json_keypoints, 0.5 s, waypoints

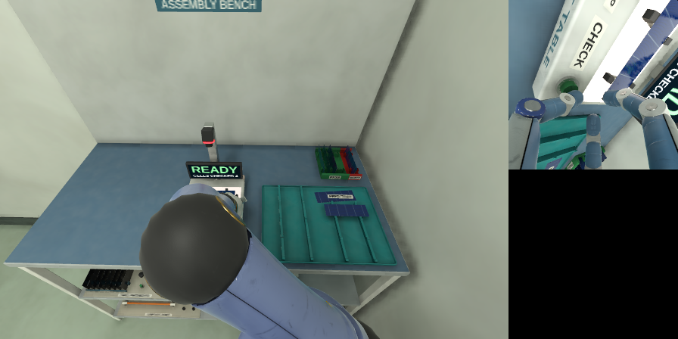R 476 230 83, 58 0 -82, 82 -1 58, 28, tips 0 -22 146, 19 11 146, -19 11 147. Base. Head 0 46. Camera 21 151 737, 70 0 -72, 0 -100 0
{"arm": {"points": [407.3, 229.9, 180.8, 457.0, 229.9, 69.0, 495.9, 229.4, 96.4], "thumb": [0.0, -21.8, 146.5], "index": [19.2, 10.9, 146.5], "middle": [-18.6, 11.0, 146.7]}, "base": [0.0, 0.0, 0.000], "head": [0.000, 0.798]}

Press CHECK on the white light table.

{"arm": {"points": [407.2, 232.4, 179.8, 456.4, 231.9, 67.7, 496.0, 231.4, 95.6], "thumb": [0.0, -22.9, 146.9], "index": [19.5, 10.8, 147.1], "middle": [-18.4, 10.8, 146.3]}, "base": [0.0, 0.2, 0.000]}
